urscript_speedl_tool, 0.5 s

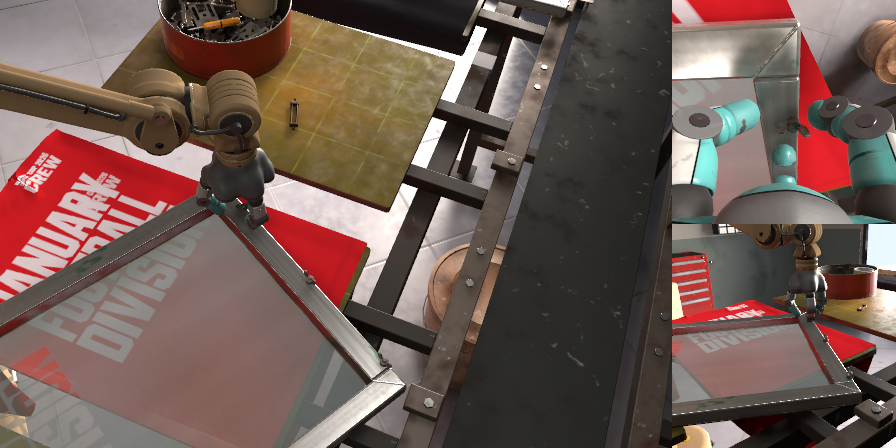R -96 949 712, 0 100 -1, 99 0 12, 44, tips 0 -33 120, 28 16 119, -28 16 119. Camera 1001, 5 81 58, 100 -6 0

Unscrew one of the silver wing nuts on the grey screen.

speedl(in_tool([0.000, 0.000, 0.000, 0.00, 0.01, 2.02]), a=5)
rq_move(169)
set_thumb([0.000, 0.000, 0.000])
set_index([0.000, 0.000, 0.000])
set_middle([0.000, 0.000, 0.000])
